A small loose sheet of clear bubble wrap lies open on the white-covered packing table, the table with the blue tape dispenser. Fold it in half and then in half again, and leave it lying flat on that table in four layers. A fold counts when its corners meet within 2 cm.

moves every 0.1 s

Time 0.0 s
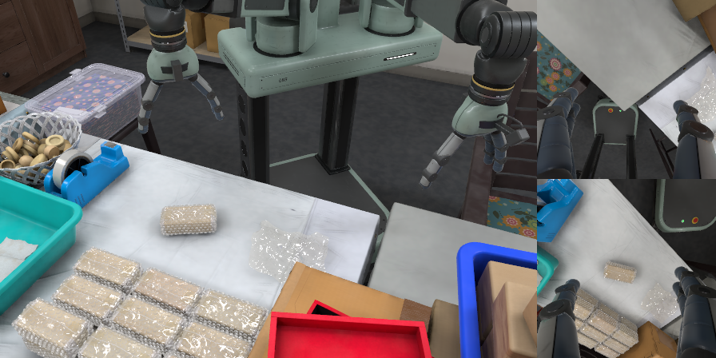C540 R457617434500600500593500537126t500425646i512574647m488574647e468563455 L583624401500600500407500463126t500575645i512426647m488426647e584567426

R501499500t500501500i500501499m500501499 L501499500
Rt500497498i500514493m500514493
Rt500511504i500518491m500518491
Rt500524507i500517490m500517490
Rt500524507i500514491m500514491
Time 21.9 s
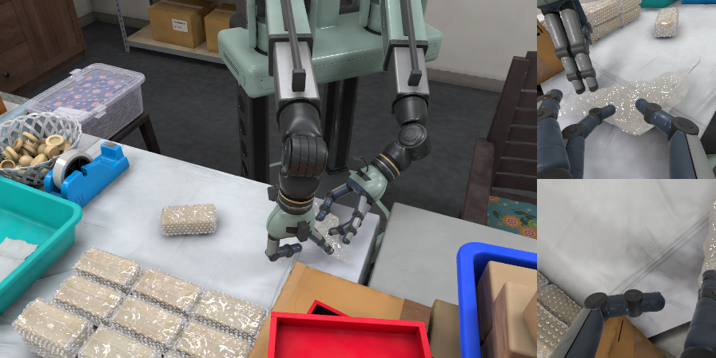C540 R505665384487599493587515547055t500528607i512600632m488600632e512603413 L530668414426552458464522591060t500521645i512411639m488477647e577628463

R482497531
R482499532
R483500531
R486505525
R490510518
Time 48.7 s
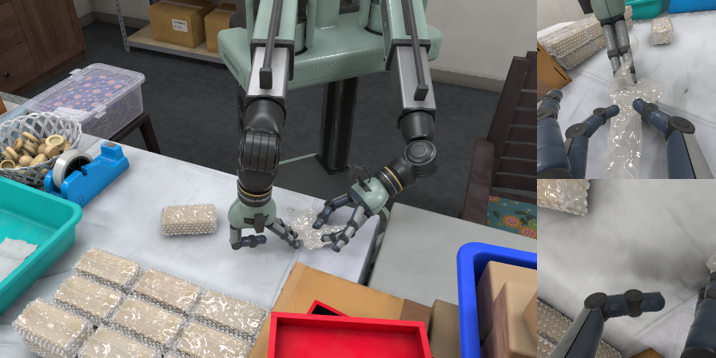C540 R489670394488599495593513535057t500528607i512604627m488600632e498607421 L526666407418546466476526593053t500517645i512410639m488483647e578630452

L483499494
L483504494501500500500
L487509495
L492511497
L496510499
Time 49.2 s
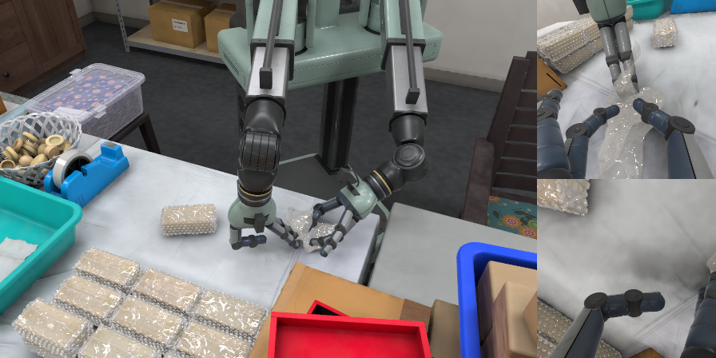C540 R489670394488599495593513535057t500528607i512604627m488600632e498607421 L520668405418546466476526594053t500517645i512410639m488483646e573632449

hold
R501503500
hold
hold
R501493498500500500500
R501484496501500498500
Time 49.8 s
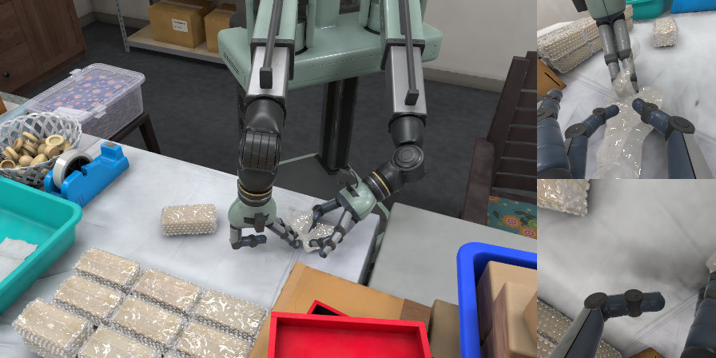C540 R489670394488599496593512535057t500528607i512604628m488600632e498606421 L520668405418546466476526593053t500516645i512410639m488483646e573632450

R505481497501500497500
R512483500501500496500
R519489505501500496500
R524494507502500497500
R526498509501500498500
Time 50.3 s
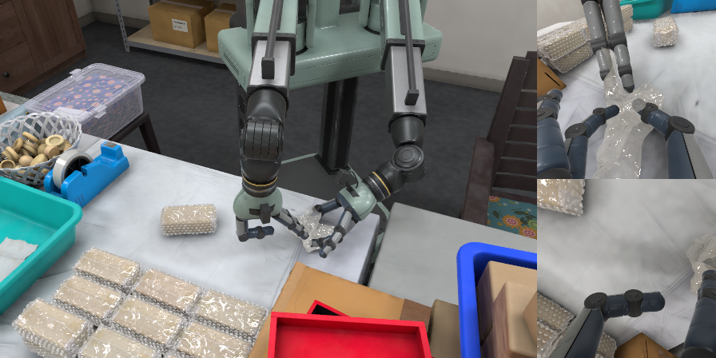C540 R494664394493600497593507535054t500528607i512599632m488599632e499602421 L520668405418546466476526593053t500516645i512410639m488483646e573632450

R526501509
R525505509500500500500
R522509507500500502500
R519511506
R515512505499500503500
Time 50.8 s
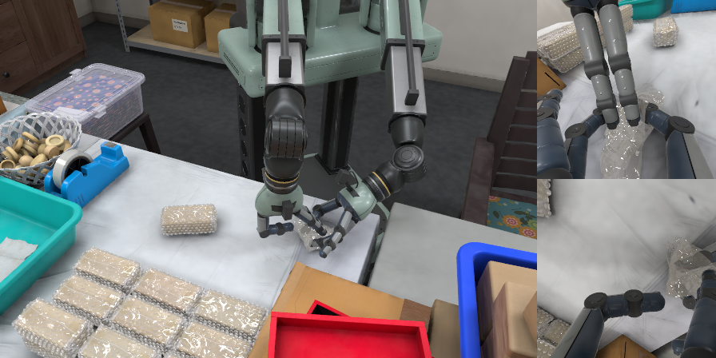C540 R503666398493600497593508535054t500528607i512599632m488599632e507603424 L520668405418546466476526594053t500516645i512410639m488483646e573632450

R510509503
R505505501
R497499498500500500500
R490495496501500498500
R484492494
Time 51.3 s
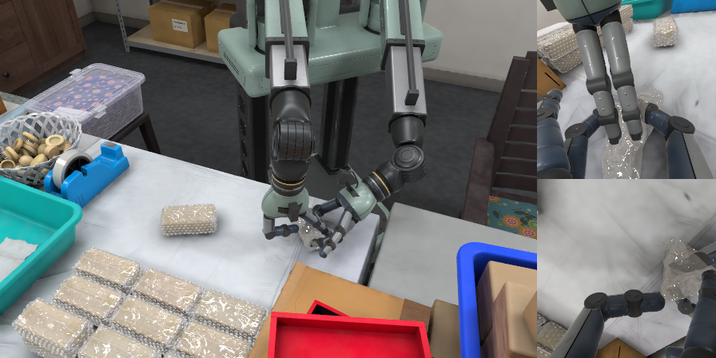C540 R504668398492600497593508535055t500528607i512599632m488600631e509604425 L520668405418546466476526594053t500516645i512410639m488483646e573632450

R481491493501500498500
R480492493
R480494493
R481498493500500501500
R481500493499500502500
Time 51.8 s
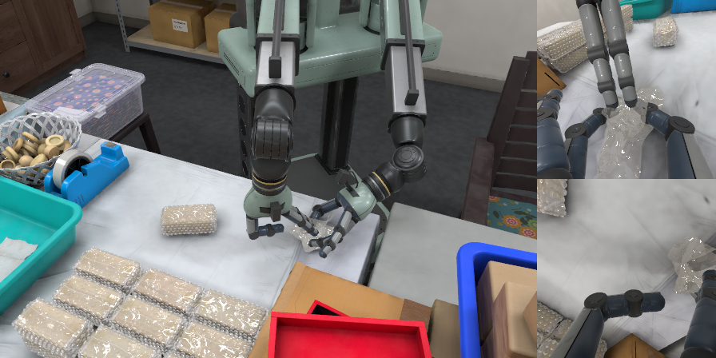C540 R497665396494600498593506535055t500528607i512600632m488600631e501602422 L520668405418546466476526594053t500516645i512410639m488483646e573632450

R482503493499500503500
R482505494499500504500
R484507494498500504500
R486509495498500505500
R491511496
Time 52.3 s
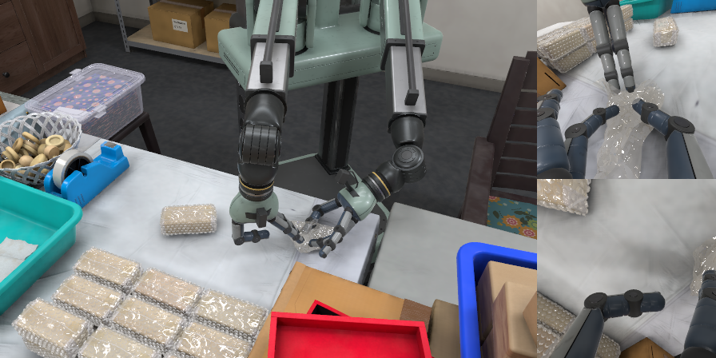C540 R490667393490599496593511535055t500528607i512600632m488600631e498604420 L520668405418546466476526594053t500516645i512410639m488483646e573632450

R495511498
R498508499
hold
hold
hold
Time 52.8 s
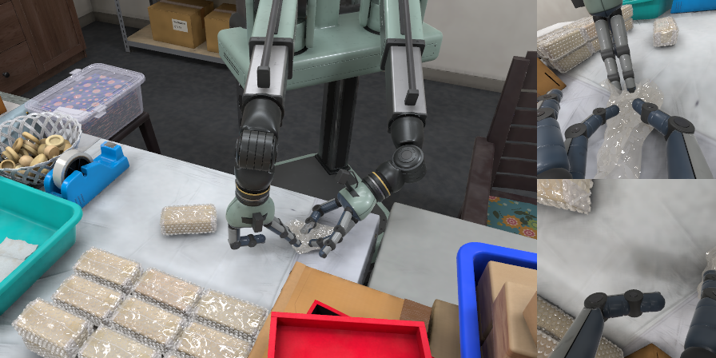C540 R488669393490599496593511535056t500528607i512600631m488603629e497606420 L520668405418546466476526593053t500516645i512410639m488483646e573632450

hold
R500504499 L499497499500500500500
R500504498 L500491499
R500506498499500504500 L503489500
R501507498 L506489501
L513493503
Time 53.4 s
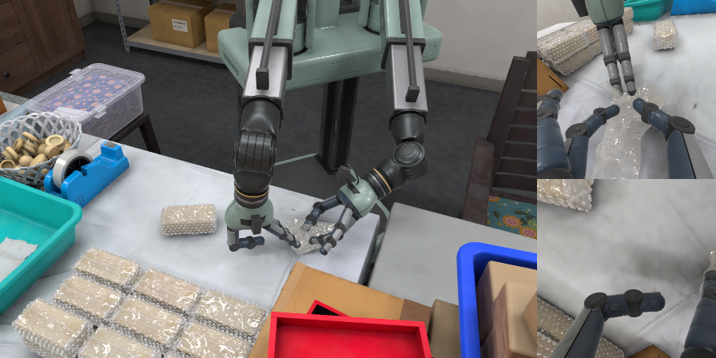C540 R488670392490599496593511535058t500528607i512601630m488604627e496606420 L521666405418546466476526593053t500517645i512410639m488483647e573630450

R502505499499500504500 L517498504
L518503503
L516507503
Rt500500499 L510510502
L505512501
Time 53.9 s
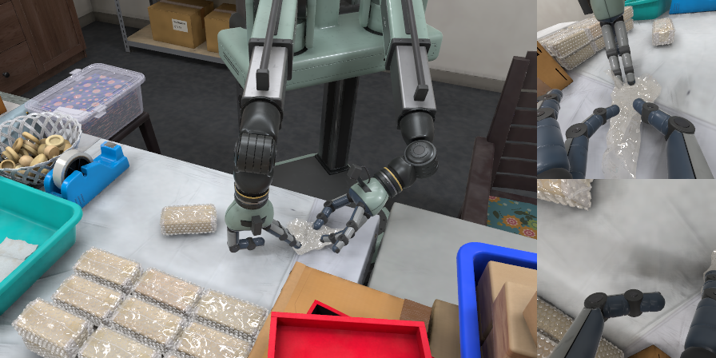C540 R488670392490599495593511535058t500528607i512601630m488605627e496606419 L526667407418546466476526593053t500517645i512410639m488483647e578631451

L502510500
hold
hold
hold
R500495499500500503500
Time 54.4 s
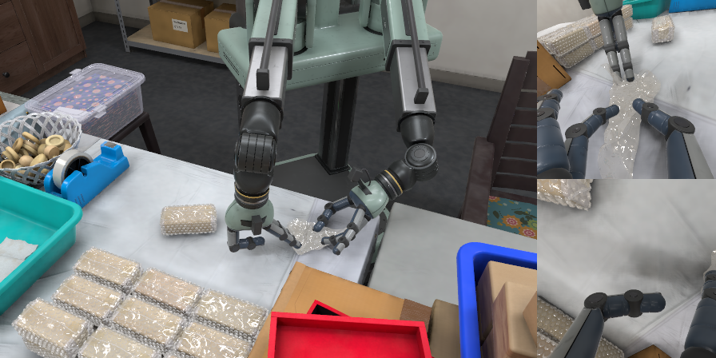C540 R488670392490599495593511535058t500528606i512601630m488605627e497606419 L527668407418546466476526593053t500517645i512410639m488483647e579632451

R497486498500500502500
R491483496500500501500
R485485494500500500500 L501504499501500499500
R481494493501500499500
R481503493501500498500
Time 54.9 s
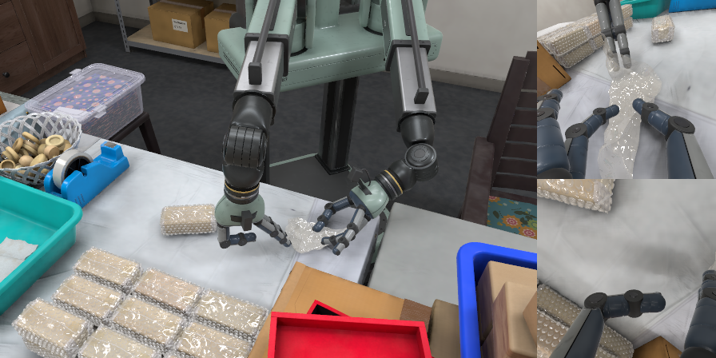C540 R483666390490599496593511535054t500528606i512600632m488600632e493603418 L527668407418546466476526593053t500517645i512410639m488483646e579632451

R486513494501500497500
R492519496t500500501
R497516498
hold
hold
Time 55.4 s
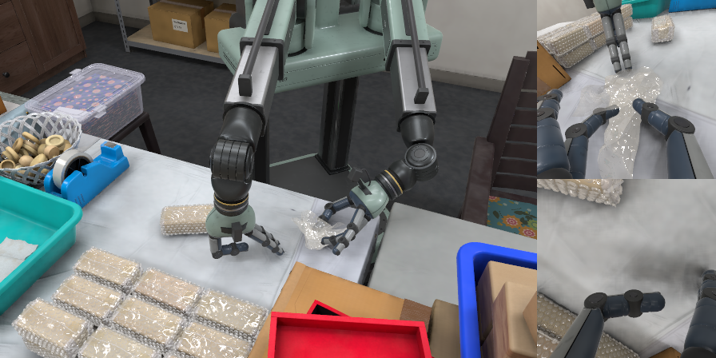C540 R480671389492600497593508535054t500528607i512600632m488600632e489607416 L527668407418546466476526593053t500517645i512410639m488483646e579632451

hold
hold
R510495501501498499500
R520491502501496499500
R529487503501495499500
R531487504501495499500
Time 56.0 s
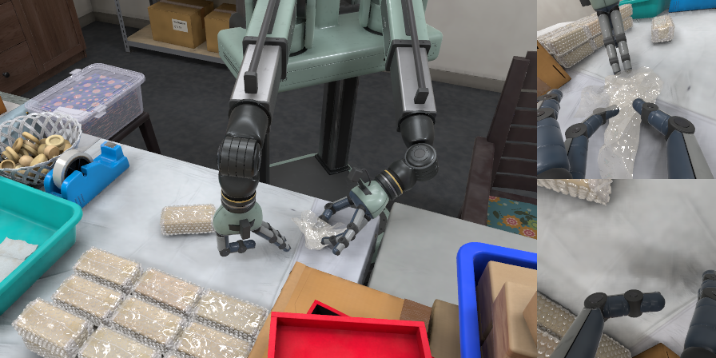C540 R485669390493600497592507538054t500528607i512600632m488600632e492605416 L527668407418546466476526593053t500517645i512410639m488483646e579632451

R531489504501495499500
R529491505501495499500
R527493506501496499500
R525494507501497499500
R523495507501498499500
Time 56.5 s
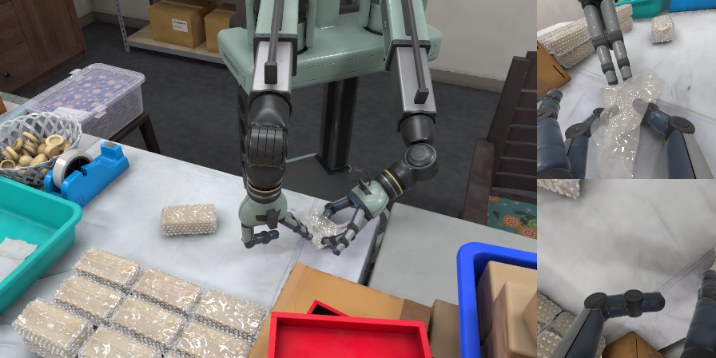C540 R496665392495600498590506543054t500528607i512600632m488600632e501602418 L527668407418546466476526593053t500517645i512410639m488483646e579632451

R522495507
R520496508500499499500
R520497508
R519498509
R518500508
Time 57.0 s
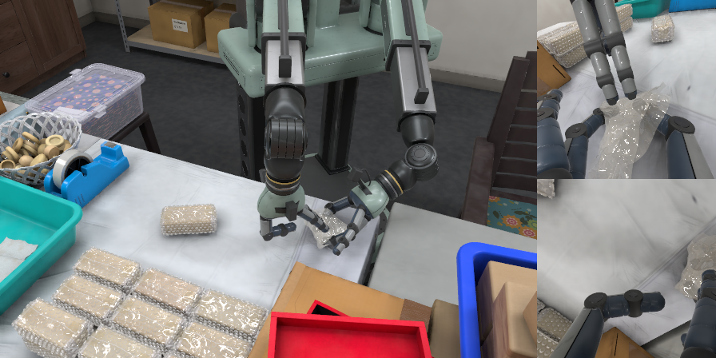C540 R504664395496600498589505545054t500528607i512599632m488599632e507601421 L527668407418546466476526593053t500517645i512410639m488483646e579632451

R513500506
R508501503
hold
hold
hold
R506503500500499501500
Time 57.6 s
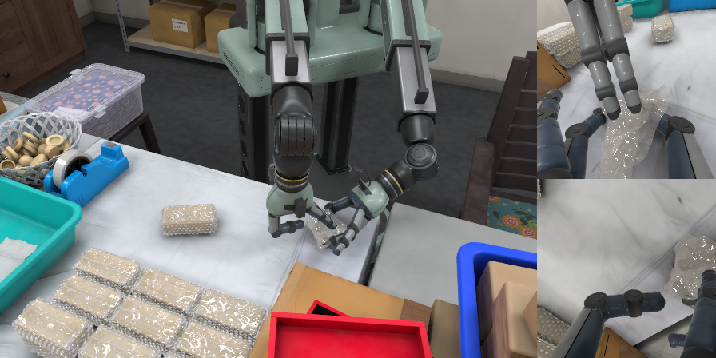C540 R508664397496600498589504545054t500528607i512599632m488599632e510601423 L527668407418546466476526593053t500517645i512410639m488483646e579632451

R511505501499497502500
R516508502499496503500
R516509502499496503500
R516510502499496503500
R514511501499496502500
